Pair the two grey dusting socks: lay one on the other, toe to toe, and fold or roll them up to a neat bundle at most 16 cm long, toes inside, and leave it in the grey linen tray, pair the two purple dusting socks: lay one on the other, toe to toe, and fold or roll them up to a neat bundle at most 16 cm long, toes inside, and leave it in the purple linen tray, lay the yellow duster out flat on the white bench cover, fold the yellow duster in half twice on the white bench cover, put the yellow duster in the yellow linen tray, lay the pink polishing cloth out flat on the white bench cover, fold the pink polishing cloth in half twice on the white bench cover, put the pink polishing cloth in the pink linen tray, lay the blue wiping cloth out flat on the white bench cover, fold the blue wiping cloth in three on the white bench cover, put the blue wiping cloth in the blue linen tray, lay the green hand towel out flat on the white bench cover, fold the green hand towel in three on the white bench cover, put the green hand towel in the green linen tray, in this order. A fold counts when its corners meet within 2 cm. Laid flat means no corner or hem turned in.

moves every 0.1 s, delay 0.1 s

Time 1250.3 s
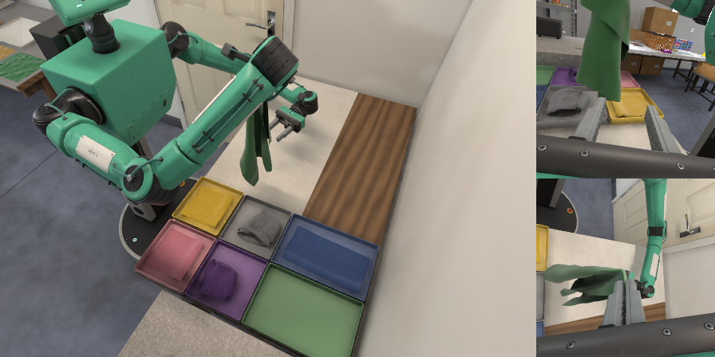C551 R497625431483570570520433572003e436641364 L506706465432511427427500568050e484709577

hold
hold
hold
hold
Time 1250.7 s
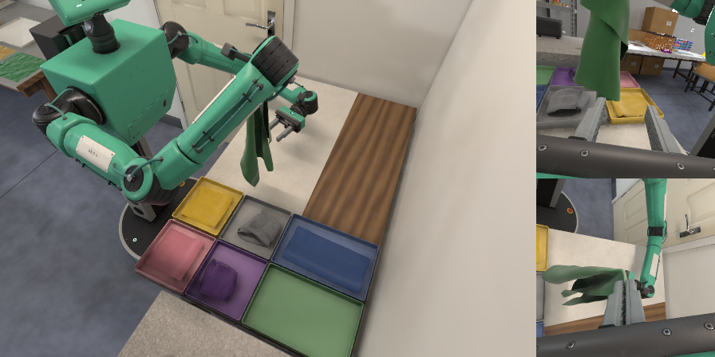C551 R497625431483570570520433572003e436641364 L506706465432511427427500568050e484709577

hold
hold
hold
hold
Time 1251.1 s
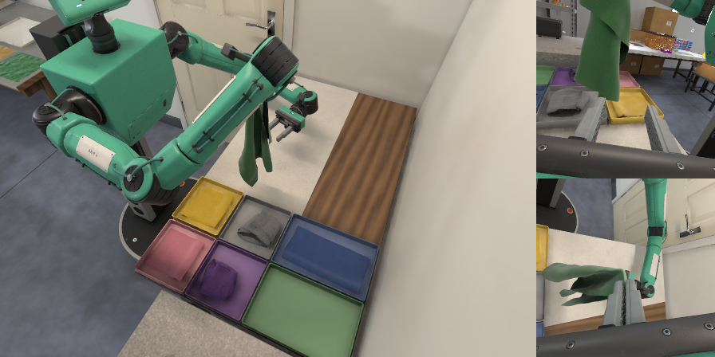C551 R497625431483570570520433572003e436641364 L506706465432511427427500568050e484709577

hold
hold
R499499499500504499500 L498499499500499500500
R499499499500507499500 L498499499500498500500
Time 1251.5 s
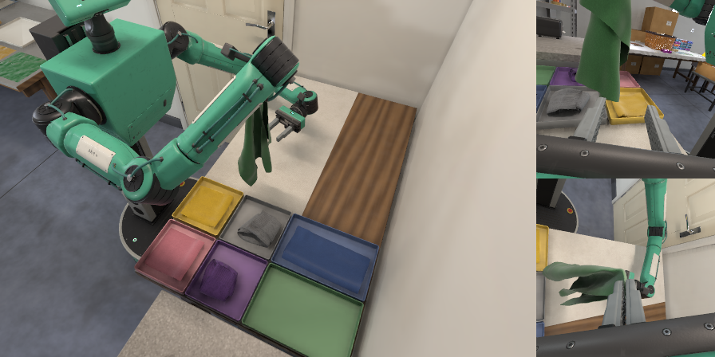C551 R497625431483570570520433572003e436641364 L506706465432511427427500568050e484709577

R499499498500509500500 L497499499500498500500
R499499498500509500500 L497499500500497500500
R499499498500510500500 L498499500500497500500
R500499498500511500500 L498499500500497500500
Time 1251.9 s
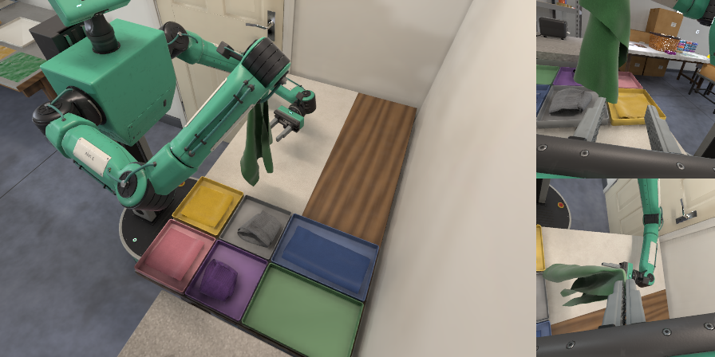C551 R497625430494570571530433568003e433642359 L505706465435511425424500565050e483709579

R500499497500512500500 L498499499500496500500
R499499497500512500500 L497499499500496500500
R499498497500513500500 L497498499500496500500
R500499497500514499500e489499489 L497499499500495500500
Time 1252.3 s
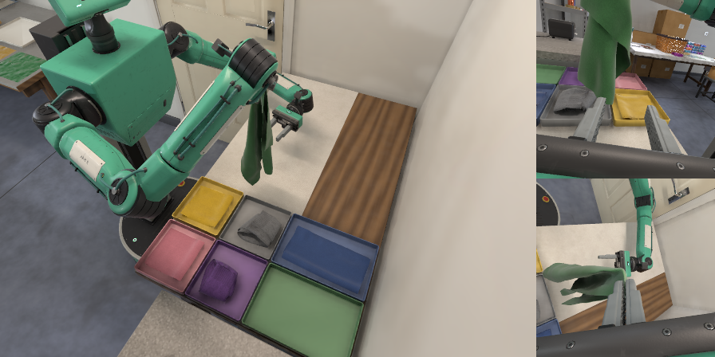C551 R498625429507570571542433562003e429643355 L505706465439511421421500561050e481710582

R500499497501514499500e488498488 L497499499500495500500
R500498497501515500500 L497499499500495500500
R500498497500516500500 L497498499500494500500
R500500497500517500500 L496500499500494500500
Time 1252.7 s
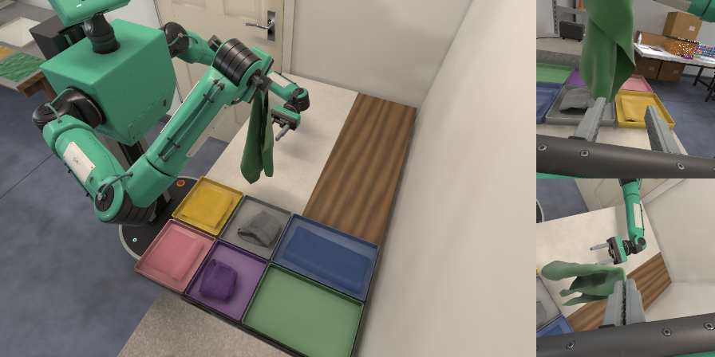C551 R498625429520570569553433552003e425642351 L504706464445511417417500556050e480710584

R500499497500517500500 L497499499500494500500
R501499496500517500500 L497500499500494500500
R501499496500517500500 L497499499500493499500
R501500497500518500500 L497498499500493499500
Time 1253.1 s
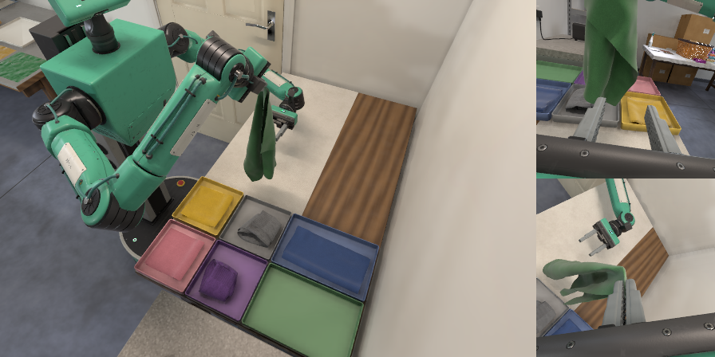C551 R500625427537570562564433538003e420641347 L503706464452511413412500548050e477710588

R501499497500518500500e489490494 L496498499500493500500
R501499496500518500500 L497499500500493500500
R501498496500519500500 L497500500500493500500e495498509
R501498496500519500500 L497499499499493500500e495496508
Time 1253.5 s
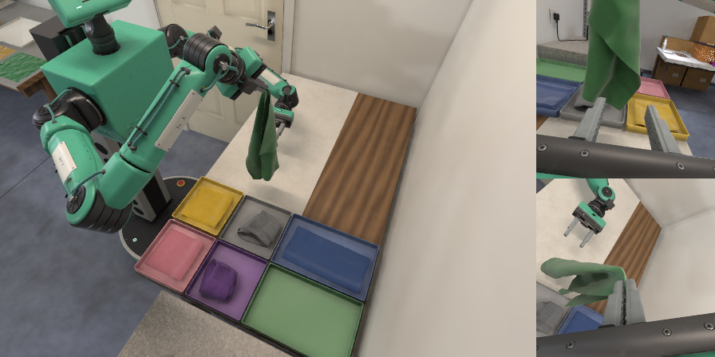C551 R501625426551570550572433520003e416637345 L502706464462511408408500538050e474710592

R501499496500519499500 L496500499500493500500e494497508
R501500496500519499500 L496500499500492500500e494498508
R501499496500519500500 L496499499500492500500
R501499496500519500500 L496499499500493500500
